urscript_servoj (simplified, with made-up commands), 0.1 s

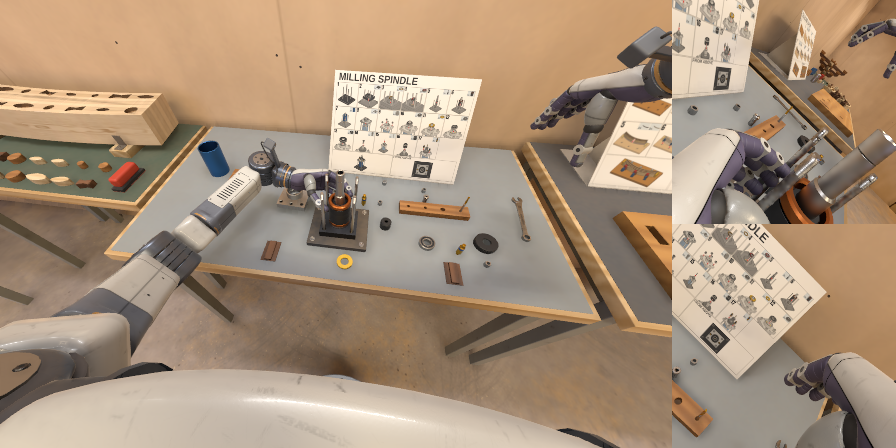R joints 67 57 -31 101 68 -96 19, 569 -347 293, 0 0 -100, 99 17 0, 96, tips 15 -12 123, 21 106 124, 4 106 125, -13 107 122, -28 104 102. L joints 46 27 -42 64 125 -79 -5, 542 63 103, -70 -68 -21, -70 72 0, 62, tips 15 -9 124, 21 -85 126, 4 -85 125, -13 -85 121, -27 -88 109. Torso joints 605. Camera 124 10 549, 61 8 -79, 13 -99 0
right: servoj([1.1643, 0.9906, -0.5455, 1.7604, 1.1865, -1.6695, 0.3311])
right: rq_move(0)
right: set_thumb([0.015, -0.012, 0.123])
right: set_index([0.021, 0.106, 0.124])
right: set_middle([0.004, 0.106, 0.125])
right: set_ring([-0.013, 0.107, 0.122])
right: set_little([-0.028, 0.104, 0.102])
left: servoj([0.7952, 0.4650, -0.7283, 1.1091, 2.1890, -1.3820, -0.0828])
left: rq_move(92)
left: set_thumb([0.015, -0.009, 0.124])
left: set_index([0.021, -0.085, 0.126])
left: set_middle([0.004, -0.085, 0.125])
left: set_ring([-0.013, -0.085, 0.121])
left: set_little([-0.027, -0.088, 0.109])
set_torso([0.605])

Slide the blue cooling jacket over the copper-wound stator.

left: servoj([0.8356, 0.4478, -0.7225, 1.0118, 2.1925, -1.4368, -0.1166])
left: rq_move(89)
left: set_thumb([0.015, -0.008, 0.124])
left: set_little([-0.027, -0.087, 0.109])
